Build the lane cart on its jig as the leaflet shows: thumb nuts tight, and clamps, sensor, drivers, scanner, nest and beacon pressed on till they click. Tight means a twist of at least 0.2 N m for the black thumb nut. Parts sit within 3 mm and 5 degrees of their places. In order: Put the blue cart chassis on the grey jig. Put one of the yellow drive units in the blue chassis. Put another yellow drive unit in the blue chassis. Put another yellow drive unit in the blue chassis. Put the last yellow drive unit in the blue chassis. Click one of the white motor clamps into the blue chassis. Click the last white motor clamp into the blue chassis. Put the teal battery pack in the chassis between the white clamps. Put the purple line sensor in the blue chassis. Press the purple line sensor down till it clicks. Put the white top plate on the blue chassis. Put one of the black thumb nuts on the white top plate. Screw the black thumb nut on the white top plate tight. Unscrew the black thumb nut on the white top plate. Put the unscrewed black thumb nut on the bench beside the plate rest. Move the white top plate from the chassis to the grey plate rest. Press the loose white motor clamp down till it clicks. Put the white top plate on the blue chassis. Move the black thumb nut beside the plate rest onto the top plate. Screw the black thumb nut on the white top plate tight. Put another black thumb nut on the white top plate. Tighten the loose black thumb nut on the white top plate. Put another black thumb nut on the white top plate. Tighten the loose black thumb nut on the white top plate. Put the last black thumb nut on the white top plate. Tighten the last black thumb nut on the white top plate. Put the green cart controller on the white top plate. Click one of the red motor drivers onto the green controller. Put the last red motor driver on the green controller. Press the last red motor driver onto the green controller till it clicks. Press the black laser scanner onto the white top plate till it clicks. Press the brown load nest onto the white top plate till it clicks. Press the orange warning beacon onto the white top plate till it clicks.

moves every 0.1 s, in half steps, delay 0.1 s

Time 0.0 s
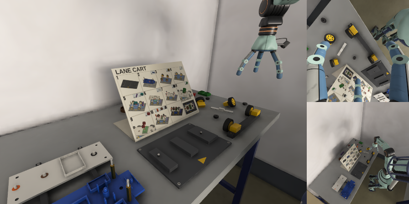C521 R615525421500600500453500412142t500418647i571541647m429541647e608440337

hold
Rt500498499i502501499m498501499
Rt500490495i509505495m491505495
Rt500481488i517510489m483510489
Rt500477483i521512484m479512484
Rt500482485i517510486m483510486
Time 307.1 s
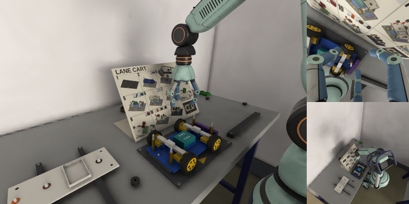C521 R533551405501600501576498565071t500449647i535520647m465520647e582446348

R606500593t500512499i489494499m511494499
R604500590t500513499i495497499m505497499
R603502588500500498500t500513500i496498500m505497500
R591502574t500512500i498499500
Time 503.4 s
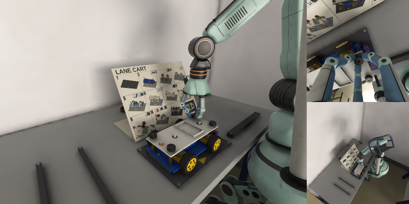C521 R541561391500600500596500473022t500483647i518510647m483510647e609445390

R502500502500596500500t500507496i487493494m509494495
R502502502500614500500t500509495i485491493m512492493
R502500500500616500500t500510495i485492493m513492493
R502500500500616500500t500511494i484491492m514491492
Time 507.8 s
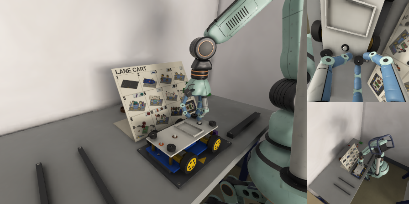C521 R542562391500600500450500587031t500476646i521511647m480511646e610445390

R500500502500392500500
R500500502500390498500
R502500502500392498500
R500500502500394500500
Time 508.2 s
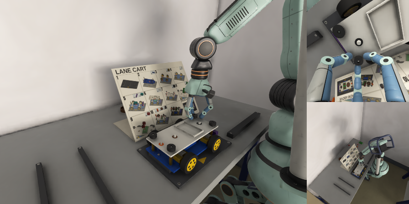C521 R542562391500600500402500522031t500476646i520512647m480511646e610445390

R500500502500392500500
R500500502500390500500
R498500502500390500500
R498500500500390500500
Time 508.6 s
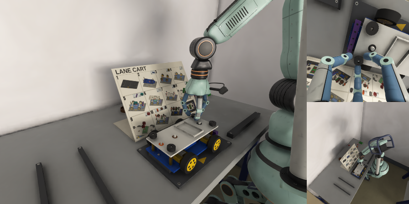C521 R542562391500600500417500444031t500476646i520512647m480511646e610445390

R498500500500390500500
R500500500500390500500
R500500500500392500500
R498500500500392500500
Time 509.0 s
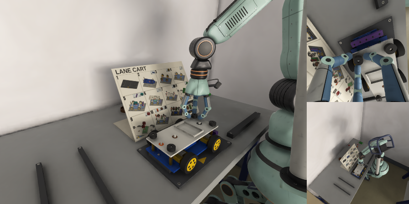C521 R542562391500600500496500400031t500476646i520512647m480511646e610445390

R498500500500398500500
R498500500500438500500
R500500500500476500500
hold
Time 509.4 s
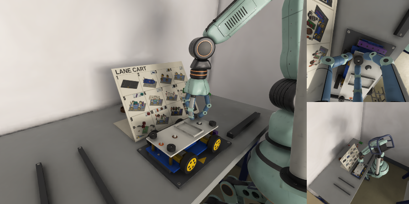C521 R541562391500600500551500414031t500476646i520512647m480511646e610445390

hold
R500500500500506500500t500505500i496497500m504498500
R500500500500508500500
R500500500500510500500t500505500i496497500m504498500
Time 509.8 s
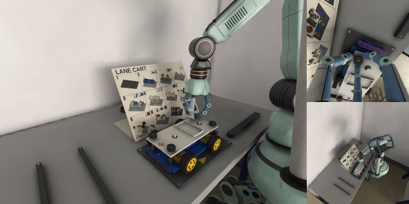C521 R542562391500600500551500414030t500477646i520512647m480511646e610445390

R500500500500510500500t500505500i495497500m504498500
R500500500500512500500t500505500i499500500m501500500
R500500500500524500500t500505498i492496496m507496497
R500500500500558500500t500516491i478488486m521487487
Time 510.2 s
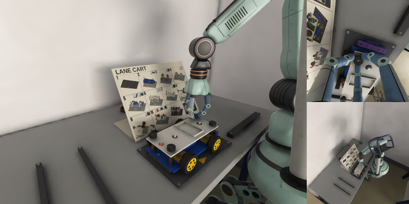C521 R542561391500600500545500411022t500482647i517510648m483510647e610445390

R502500500500594500500t500526483i466481473m533480474
R502500500500608500500t500528481i463480469m535479470
R502500500500612500500
R502498498500614500500i463484471
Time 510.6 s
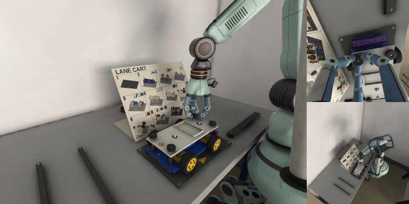C521 R542562392500600500485500401017t500485645i517506646m485509646e610445390

R502498498500614500500t500526483i462485471m534478471
R500498498500612500500i462486471
R500498498500614500500
R500498498500614500500i461487471m533477470
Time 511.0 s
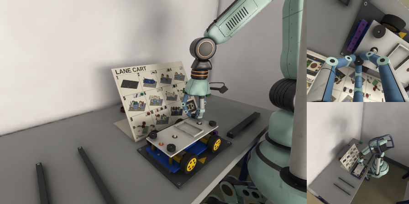C521 R542562392500600500416500446017t500486645i517505645m486510646e610445390

R500498498500614500500
R498498498500612500500
R498498498500608500500
R500498500500582500500
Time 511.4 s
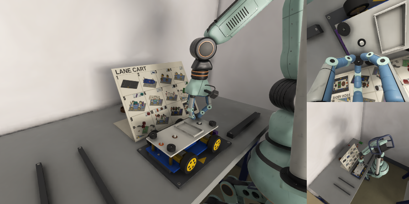C521 R542562391500600500404500529017t500486645i516507646m484509646e610445390

R500498500500558500500
R500498500500544500500
R500498500500542500500i462486471
R500498500500540500500
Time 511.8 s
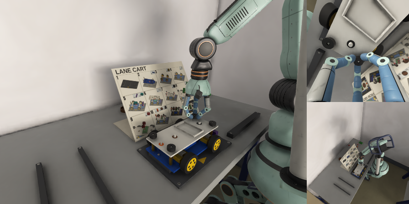C521 R542562391500600501430500571017t500486645i516507646m484508646e610445390

R500498500500542500500
R500498500500540500500
R500498500500540500500i461487471m535479470
R500498500500542500500
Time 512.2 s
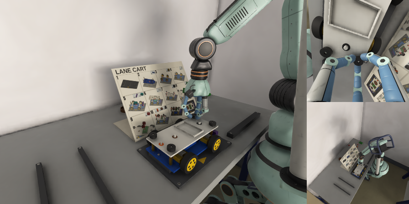C521 R542562391500600501455500590017t500486645i516507646m484509646e610445390

R500498500500542500500
R500498500500540502500
R500498500500540502500
R500498500500530500500t500525484i460489471m534477470
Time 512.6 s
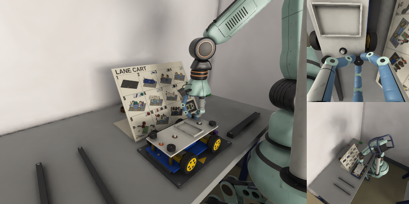C521 R542562391500600501485499599017t500486645i516506646m485510646e610445390

R500498500500520500500i459490471m534475469
R500498502500516500500
R500498502500516500500t500524485i459492471m532474470
R500498500500514500500
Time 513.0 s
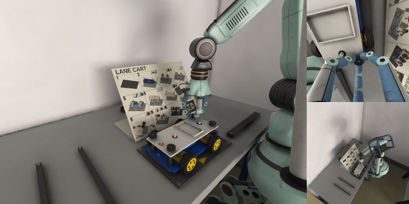C521 R542562391500600501502499600017t500486645i517505646m486511646e610445390

R500498500498514500500
R500498500498516500500i458493470
R500500500502496500500
Rt501524485m532473469
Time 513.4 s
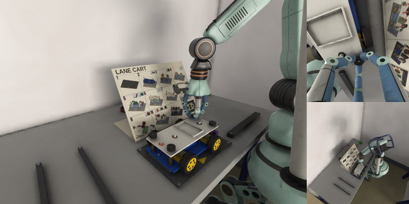C521 R542562391500600500513500599017t500486645i517505646m486511646e610445390

hold
hold
hold
Rt500515491i476489485m522484484
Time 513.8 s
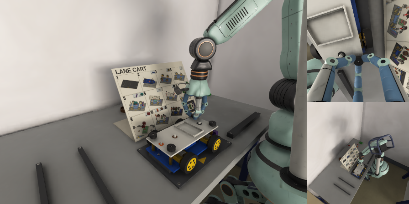C521 R542562391500600501507499600017t500486645i514511646m485510646e610445390

Rt500503499i495498498m504497498
Rt500498500i501500500m499501500
Rt500497500i502502500m497501500
R500500500t500496500i502502500m497501500
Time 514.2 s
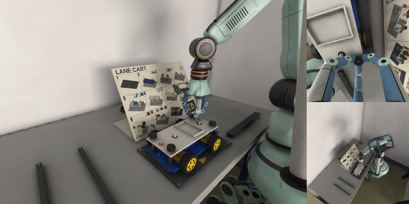C521 R542562391500600501507499600021t500484645i516511646m484511646e610445390

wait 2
Rt500498500i502500500m499500500
Rt500497501m498500500
R500498500t500497501i502499500
hold
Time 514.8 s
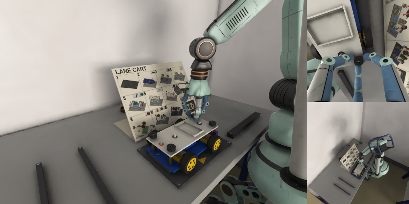C521 R542562391500600501508499600029t500478646i519513646m480512646e610445390

R500496500
R502486502t500499500i501500500
R503464507
R511450525
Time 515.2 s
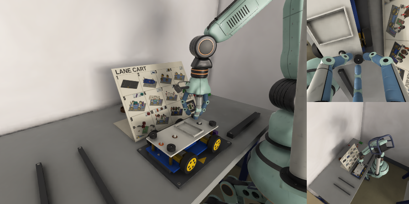C521 R542559391500600501508499600031t500477646i520512646m480512646e611445390

R525452558
R537466589
R545490609
R550508616
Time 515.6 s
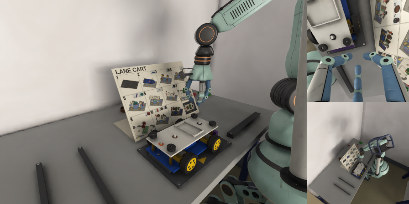C521 R548550406499600500508500600031t500476646i520512646m480512646e620444388

R551516621
R551516621500498498500
R552516623502496498500
R552516623502492498500
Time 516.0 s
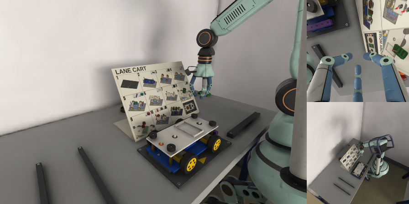C521 R560554435499600499506501600032t500476646i521512646m480512646e615444387

R552518623502488498500
R551518621502484498500
R552518623502478498500
R550518623502474498500
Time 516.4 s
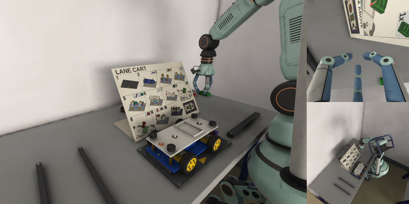C521 R570557458499600499497501600032t500476646i521512646m480512646e609446394

R552518625502470498500
R552518623502466498500
R551518621502462498500
R550518623502460498500
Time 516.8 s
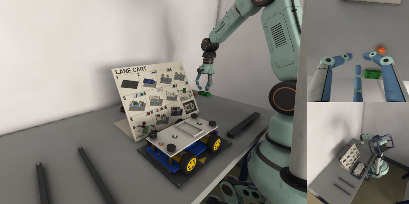C521 R582560485500600499473501596032t500476646i521512646m480512646e604452411

R551518621502460500500
R550520614502462500500
R541520598502466498500
R532520574502474498500
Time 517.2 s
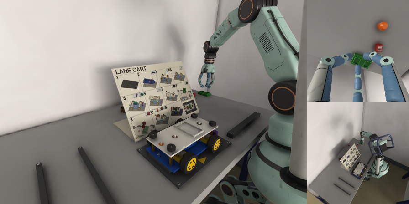C521 R592564509500600499447501585032t500476646i520512646m480512646e604463431

R517520544502484500500
R508516520502492500500
hold
R500502502
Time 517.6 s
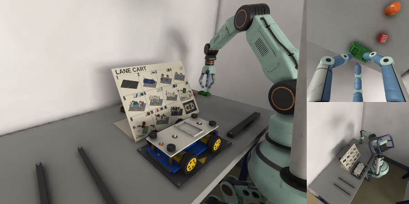C521 R596567518500600499438500578032t500476646i521512646m480512646e606470440

hold
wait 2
R500502500t500490500i509505500m491505500
Rt500479500i518510500m482510500
R500502500m483509500
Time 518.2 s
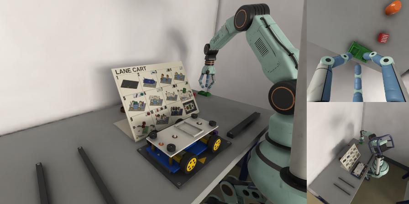C521 R596567518500600500438500579041t500471646i525514647m476515646e606470440

R500506500i511506500
R500520502
R501536504
R502544502502500498500
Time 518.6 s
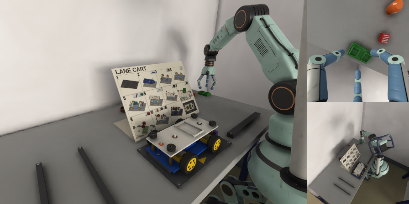C521 R596569518500600500438500579072t500456646i538522647m462522647e606471440

R500542500
R500532500500500500500
R500520500
R500510500
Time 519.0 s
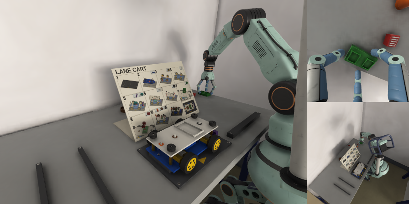C521 R596578519500600500438500579073t500455646i538522647m461522646e605474443

hold
hold
Rt500510500i491495500m509495500
Rt500511500i489494500m511494500
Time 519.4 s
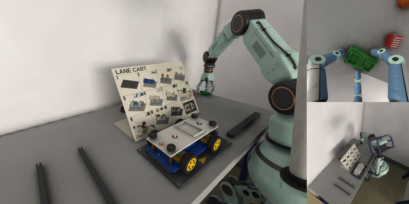C521 R596579519500600500438500579073t500456646i538522647m461522646e605474443

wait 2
Rt500502500i495497499m506497499
Rt500504500i493496499m508495499
Rt500505500i491495498m511494499
Rt500506500i489494498m512494498
Rt500507499i487494497m514493497
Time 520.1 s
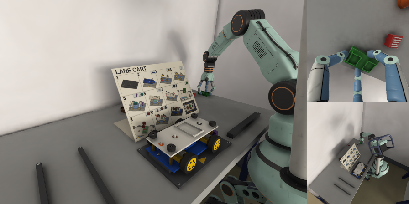C521 R596579519500600500438500579052t500465648i530516647m471516648e605474443

Rt500507498i485494495m515493495
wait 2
R499482485
R495464466
R487458432
R484466401
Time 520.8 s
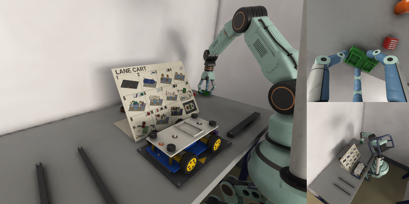C521 R595575515500600500438500579052t500465647i530516647m471516648e605470440

R483474384
R480478378498498500500
R480482380
R480482380
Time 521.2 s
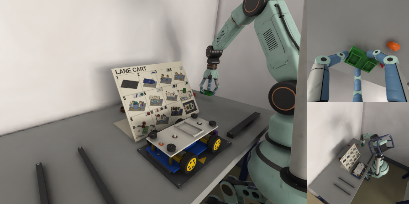C521 R591569491500600501438499578052t500465647i530516647m471516648e605457421

R474484376
R468484377
R459486381498498500500
R454488386
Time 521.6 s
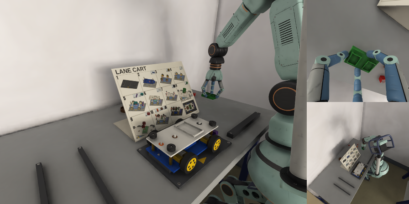C521 R586566464500600501438500578052t500465647i530516647m471516648e607448401

R444492386
R438494393
R433494400498498502500
R431496408
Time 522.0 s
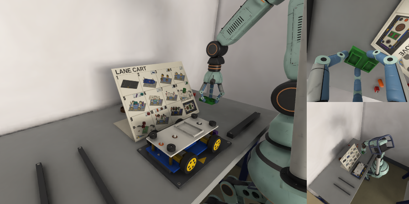C521 R574564440501600501437500578052t500465647i529516647m471516648e613444388

R441498429
R458500455
R476500477
R491500492
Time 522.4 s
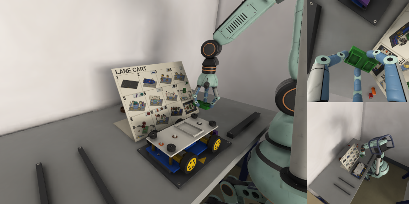C521 R562563425501600501436499577052t500465647i529516647m471516648e616444387

R498500500498500502500
hold
hold
hold
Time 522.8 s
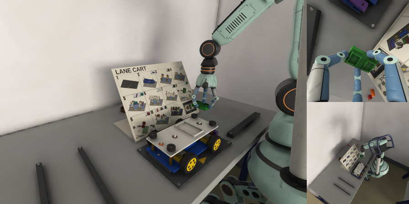C521 R561563424500600500436500577052t500465647i529516647m471516648e616444387

B500505500
B500513500
B499521500
B499526500
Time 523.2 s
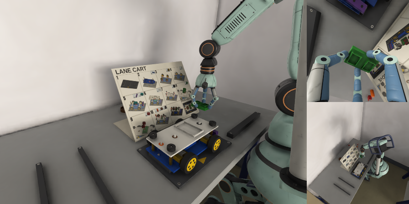C521 R560563423500600500436500577052t500465647i529516647m471516648e614444386

B499526500
B499521501
B500513501
hold
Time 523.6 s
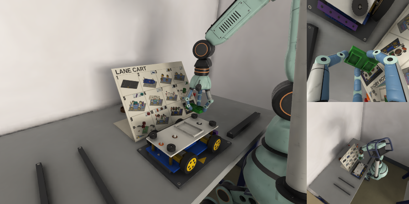C521 R551563415500600500436500577052t500465647i529516647m471516648e606444378

hold
hold
hold
hold
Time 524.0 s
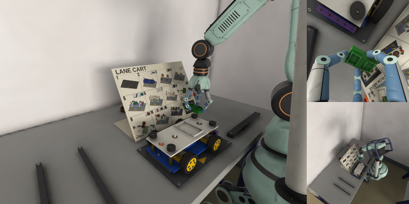C521 R551563415500600500436500577052t500465647i529516647m471516648e605444378

hold
hold
R499474496
R495450487
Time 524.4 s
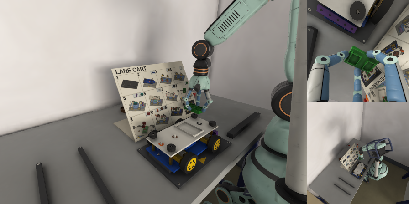C521 R551563414500600500436500577052t500465647i529516647m471516648e605444378

R487446465
R479454445
R479474445
R481494451
